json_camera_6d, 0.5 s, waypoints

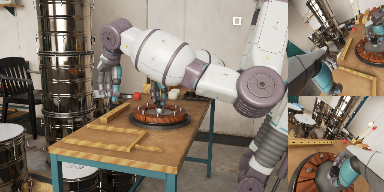R 70 22 1272, -1 98 22, -35 -21 91, 39, tips 19 27 153, 34 86 155, 9 88 155. L -123 -2 1029, -1 98 22, 49 20 -85, 57, tips 21 -19 153, 34 -96 155, 9 -97 155. Camera 390, 1 -98 -22
{"right": {"position": [0.070, 0.022, 1.272], "rotation": [-0.935, 0.069, -0.348, -0.355, -0.209, 0.911], "gripper": 0.039, "thumb": [0.019, 0.027, 0.153], "index": [0.034, 0.086, 0.155], "middle": [0.009, 0.088, 0.155]}, "left": {"position": [-0.123, -0.002, 1.029], "rotation": [0.873, -0.100, 0.478, 0.488, 0.195, -0.851], "gripper": 0.057, "thumb": [0.021, -0.019, 0.153], "index": [0.034, -0.096, 0.155], "middle": [0.009, -0.097, 0.155]}}

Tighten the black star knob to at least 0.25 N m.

{"right": {"position": [0.069, 0.022, 1.271], "rotation": [-0.929, 0.079, -0.361, -0.370, -0.208, 0.905], "gripper": 0.047, "thumb": [0.020, 0.025, 0.153], "index": [0.034, 0.091, 0.155], "middle": [0.009, 0.091, 0.154]}, "left": {"position": [-0.123, -0.002, 1.029], "rotation": [0.873, -0.103, 0.477, 0.488, 0.190, -0.852], "gripper": 0.056, "thumb": [0.021, -0.019, 0.153], "index": [0.034, -0.096, 0.155], "middle": [0.009, -0.097, 0.155]}}
